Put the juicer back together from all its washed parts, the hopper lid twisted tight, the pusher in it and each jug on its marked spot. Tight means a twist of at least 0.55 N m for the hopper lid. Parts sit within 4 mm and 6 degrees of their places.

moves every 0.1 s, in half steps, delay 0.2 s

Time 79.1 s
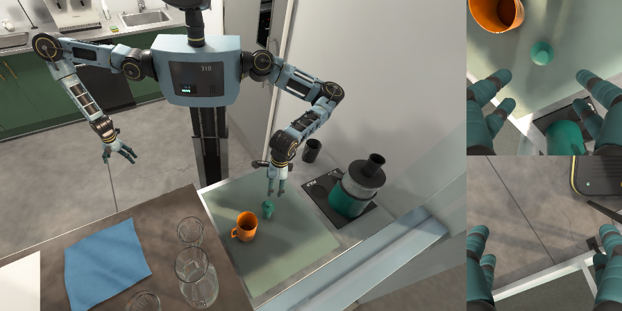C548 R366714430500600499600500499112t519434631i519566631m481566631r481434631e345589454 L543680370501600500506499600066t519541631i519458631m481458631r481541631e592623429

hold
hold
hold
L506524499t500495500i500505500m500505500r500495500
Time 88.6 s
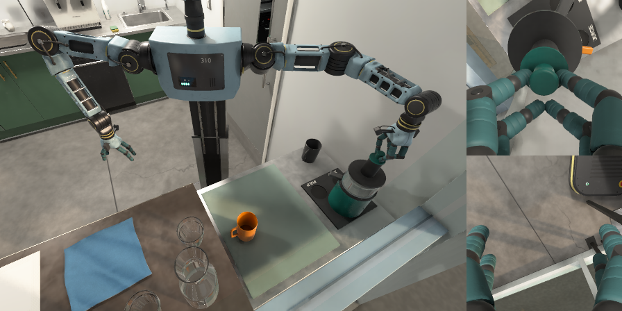C548 R367711430500600499600500499112t519434631i519566631m481566631r481434631e345586454 L643657386500600499505501600025t519520631i519479631m481493627r481509627e599597449

Lt500535500i500465500m500455504r500543504
Lt500524500i500474500m500465502r500534502
Lm500478500
Lr500510499
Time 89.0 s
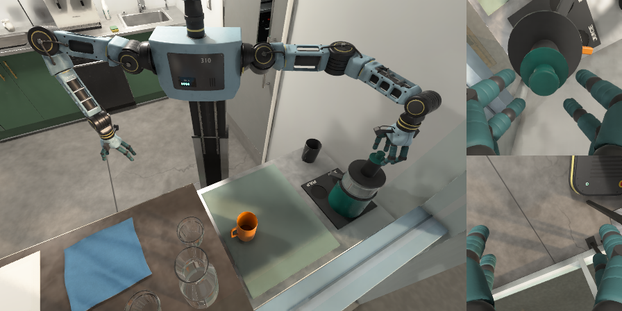C548 R367711430500600499600500499112t519434631i519566631m481566631r481434631e345586454 L643657386500600499505501600085t519552632i519451632m481457632r481544632e599597449

hold
L499494502r500502499
L500468504
L498438508
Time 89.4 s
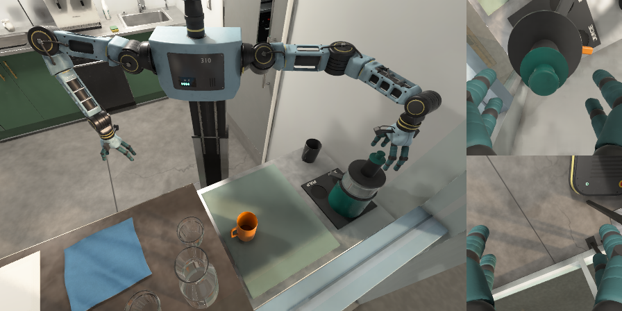C548 R367711430500600499600500499112t519434631i519566631m481566631r481434631e345586454 L643657386500600499505501600101t519559631i519441631m481442632r481558632e599597449

L491426523
L479430541
L466452571500498500500
L454476598500496500500
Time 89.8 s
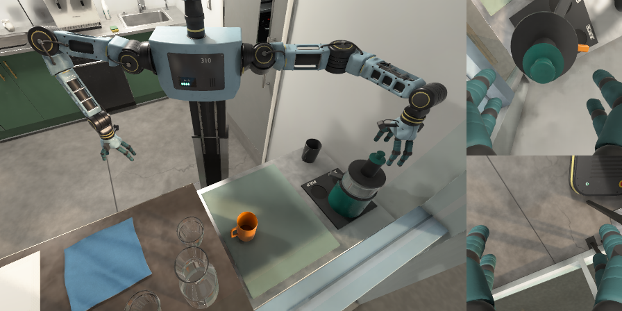C548 R367711430500600499600500499112t519434631i519566631m481566631r481434631e345586454 L642648387501600499505501600101t519559631i519441631m481442631r481559631e599593453

L446504619502494501500
L440524628501492503500
L437538626500490504500
L437548618500490504500
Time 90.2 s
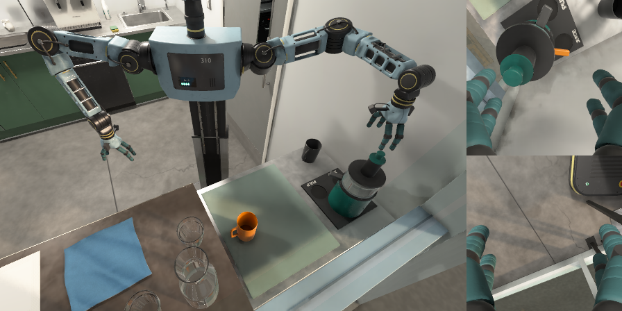C548 R367711430500600499600500499112t519434631i519566631m481566631r481434631e345586454 L635644403503600499503501600101t519559631i519441631m481442631r481559631e593579471

L436556611501490506500
L441562607502490504500e449486575
L443570604502490504500e452490567
L446578603502490504500
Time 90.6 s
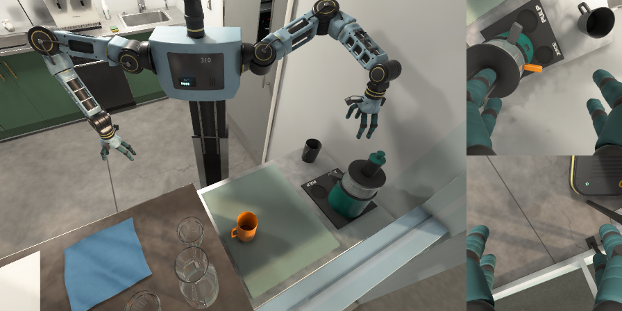C548 R367711430500600499600500499112t519434631i519566631m481566631r481434631e345586454 L625652423502600499498501600101t519559631i519441631m481442631r481559631e584573487

L450586601501492503500
L453592596501492503500
L457598586501492503500
L459606574502492501500e501502498
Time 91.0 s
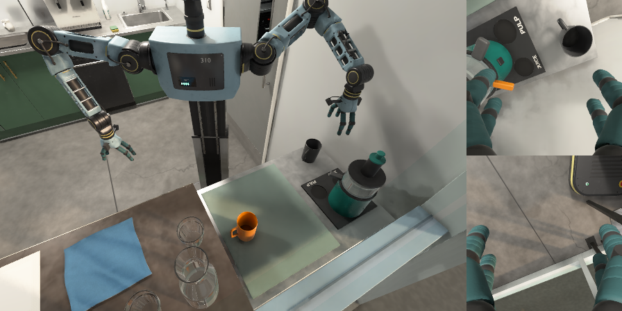C548 R367711430500600499600500499112t519434631i519566631m481566631r481434631e345586454 L616666440501600499492501600101t519559631i519441631m481442631r481559631e577572496

L466616563502492501500e524506477
L472622553502492501500
L481614538
L491598525
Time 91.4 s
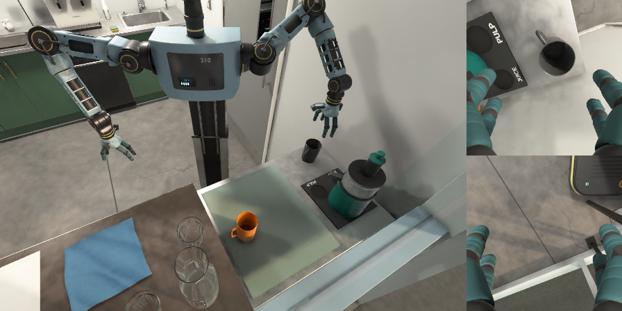C548 R366711430500600499600500499112t519434631i519566631m481566631r481434631e345586454 L609685453500600500487500599102t519559631i519441631m481442631r481559631e579574494

L497572512
L499548506
L497526501
hold
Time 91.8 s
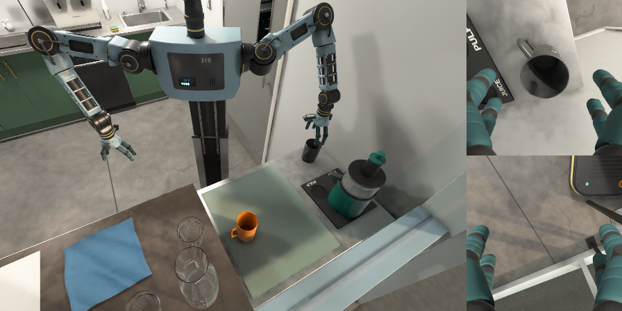C548 R367710430500600499600500499112t519434631i519566631m481566631r481434631e345586454 L608702457499600500486500599102t519559631i519441631m481442631r481559631e586581489

hold
hold
hold
hold
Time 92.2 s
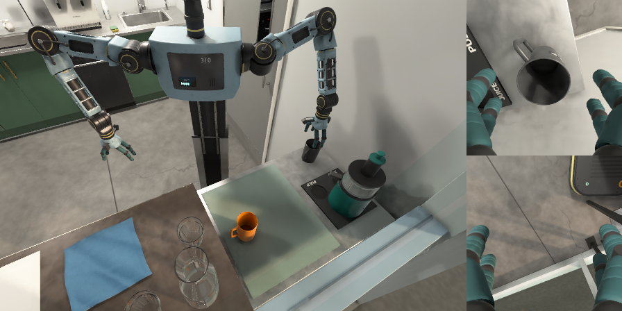C548 R367711430500600499600500499112t519434631i519566631m481566631r481434631e345586454 L608704457500600500486500599102t519559631i519441631m481442631r481559631e587581488

L501500498
L502500497
hold
L501500498
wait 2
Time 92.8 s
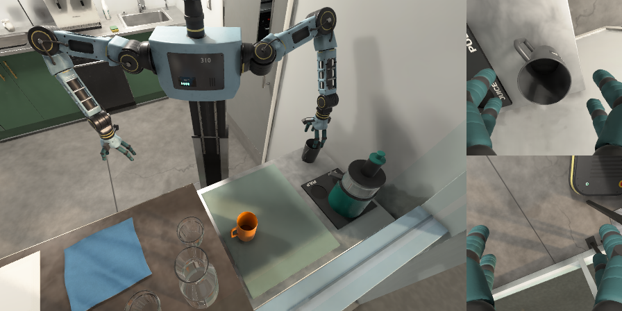C548 R367711430500600499600500499112t519434631i519566631m481566631r481434631e345586454 L608704457500600500486500599102t519559631i519441631m481442631r481559631e587581488

L512518503
L523536505
L526554504
L521560501
L512558500
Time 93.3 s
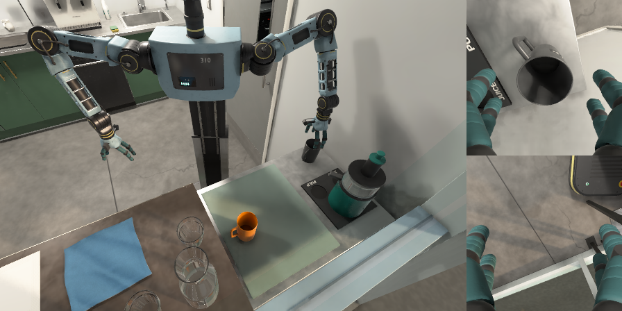C548 R366711430500600499600500499112t519434631i519566631m481566631r481434631e345586454 L610708457500600500486500599102t519559631i519441631m481442631r481559631e589586485

L504550500
L500532500
hold
hold
